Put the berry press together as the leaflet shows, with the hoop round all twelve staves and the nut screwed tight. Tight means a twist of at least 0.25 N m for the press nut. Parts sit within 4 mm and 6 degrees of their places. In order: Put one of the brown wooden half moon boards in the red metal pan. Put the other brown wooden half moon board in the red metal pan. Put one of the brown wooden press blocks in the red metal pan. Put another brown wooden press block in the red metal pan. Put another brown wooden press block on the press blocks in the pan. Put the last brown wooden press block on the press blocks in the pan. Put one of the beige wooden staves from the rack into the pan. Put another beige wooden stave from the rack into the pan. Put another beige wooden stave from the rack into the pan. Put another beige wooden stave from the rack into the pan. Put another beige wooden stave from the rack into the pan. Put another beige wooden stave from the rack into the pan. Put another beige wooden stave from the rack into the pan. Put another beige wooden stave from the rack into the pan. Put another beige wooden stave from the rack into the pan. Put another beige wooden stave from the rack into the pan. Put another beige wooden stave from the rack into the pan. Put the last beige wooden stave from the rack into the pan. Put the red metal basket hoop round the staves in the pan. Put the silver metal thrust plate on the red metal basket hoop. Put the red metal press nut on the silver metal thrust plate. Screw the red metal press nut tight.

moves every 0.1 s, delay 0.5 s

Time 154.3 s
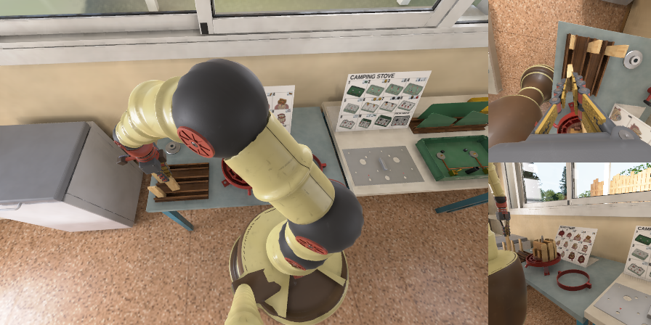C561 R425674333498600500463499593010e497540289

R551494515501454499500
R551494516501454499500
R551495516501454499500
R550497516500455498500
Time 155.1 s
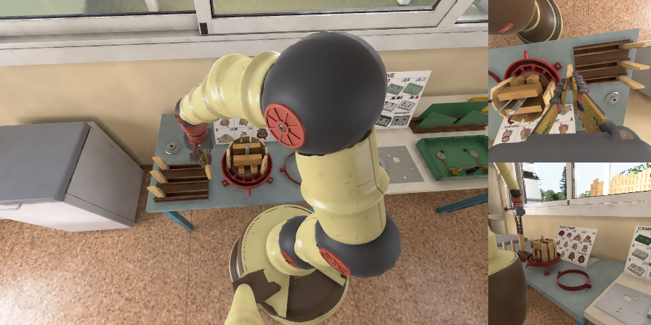C561 R466669345498600499401498489010e520533285

R510514504500498499500
R505507502
hold
hold
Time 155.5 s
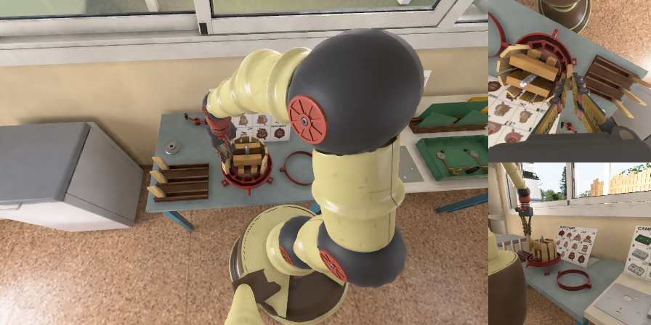C561 R481672350499600499414499449010e523533286

hold
R502499499
R503501500
R504503501
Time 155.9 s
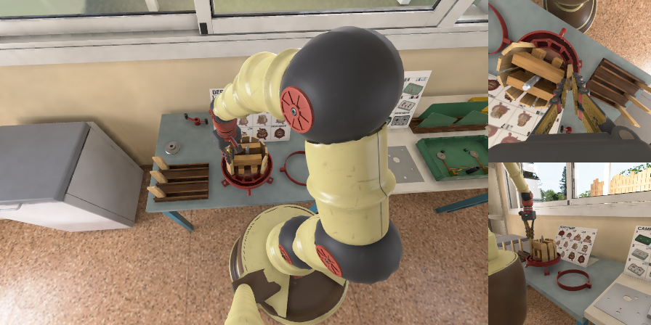C561 R484676351500600499415499447010e523534288

R504503502
R503503501
R502504500
R502504499
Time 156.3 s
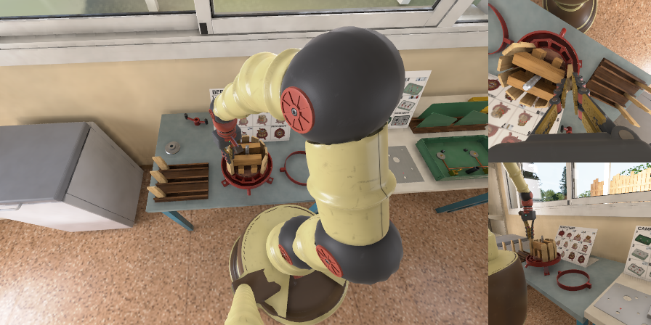C561 R484677351500600499415500447010e523534289

R502504499
R502503499
R502502499
hold
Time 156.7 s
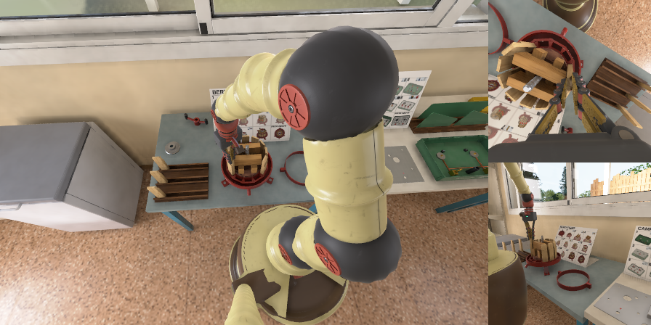C561 R485679351500600499415499447010e522535290

hold
R501498500501500500514
R501498500500500500509
hold
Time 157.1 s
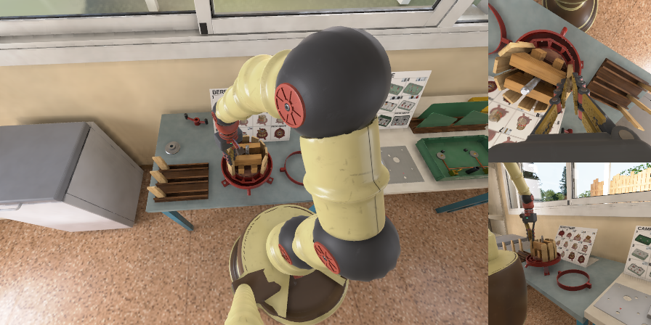C561 R485681351500600499415499447010e522536291

hold
hold
hold
hold
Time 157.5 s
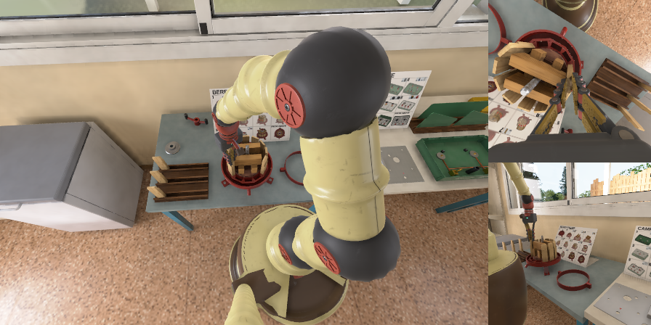C561 R485681351500600499415499447010e522536291

hold
hold
hold
R501486499
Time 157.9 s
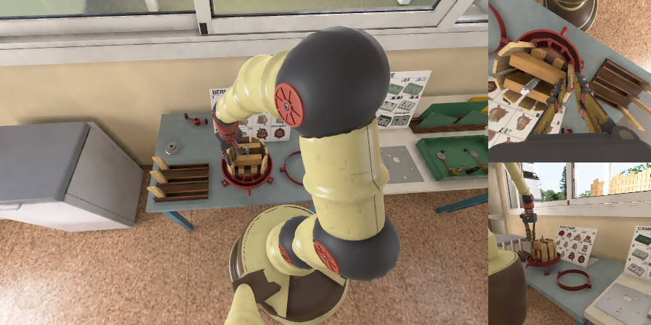C561 R485680351500600499415499447019e522536291

R500472500500501500513
R495458501501505500500
R487454501500510500500
R471464503500521500500
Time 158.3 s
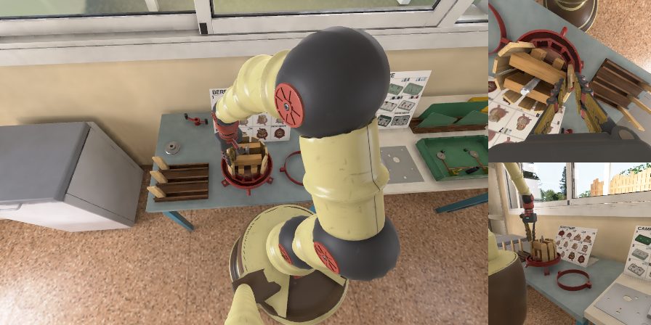C561 R485680351500600499415499447019e522536291

R456482506499530500500
R449500507499535500500
R448511507499536500500
R449515505500536501500
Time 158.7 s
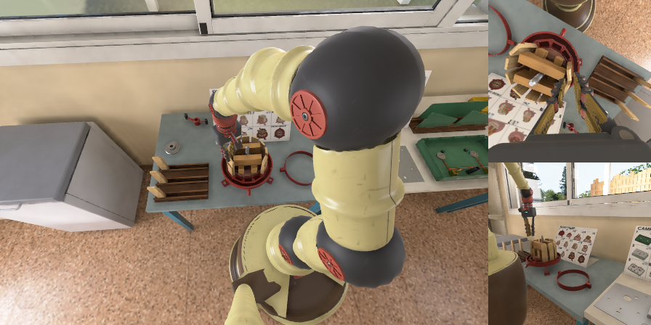C561 R482666352500600500412500453021e525532284

R449516504500536501500
R448515505501537501500
R446515507501537501500
R446514508501536502500
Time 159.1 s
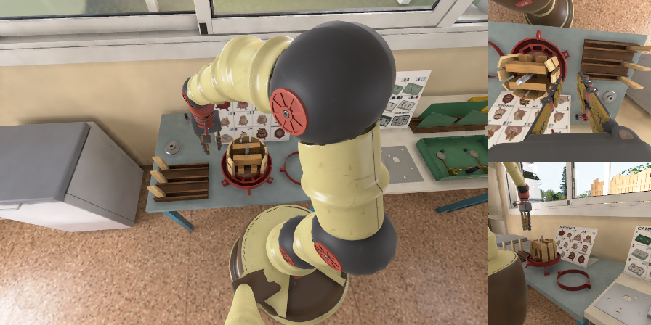C561 R462664355501600499400501498032e516534290

R447515507500536502500
R448515507500536502500
R448516506501536501500
R449515505501535501500
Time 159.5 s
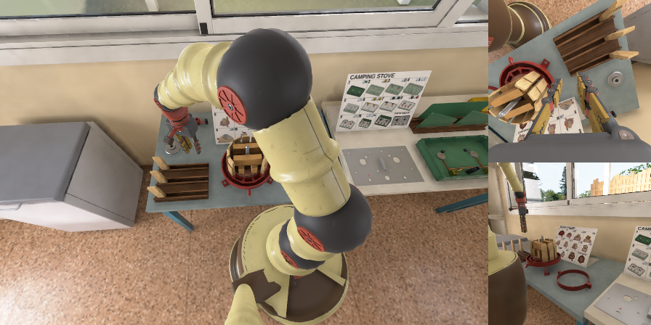C561 R440671358501600499412501548032e502541299

R452514504501533502500
R460512504501528502500
R468509503501523502500
R478506502500517501500
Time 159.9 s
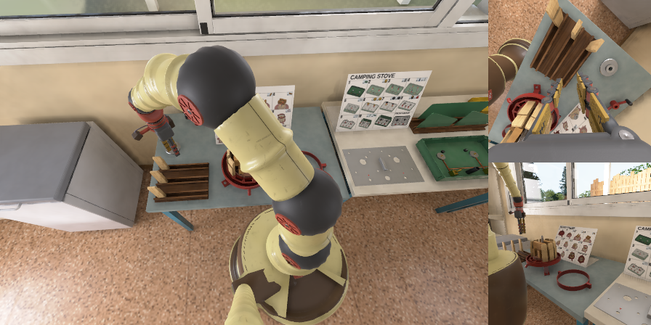C561 R418677362501600499447501585032e487551306

R485504501500512501500
R492501501
R498499500500502501500
hold
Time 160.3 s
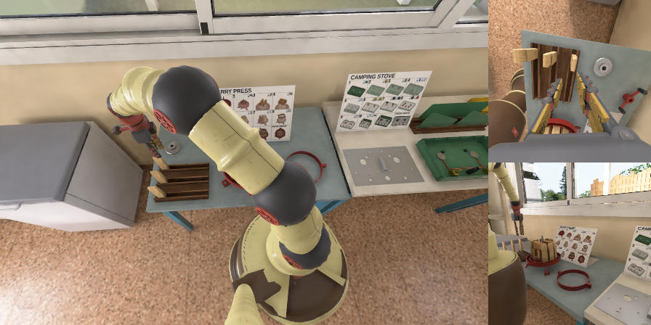C561 R401683365500600500485500599032e476560310

hold
R501508501
R501517501
R502522501
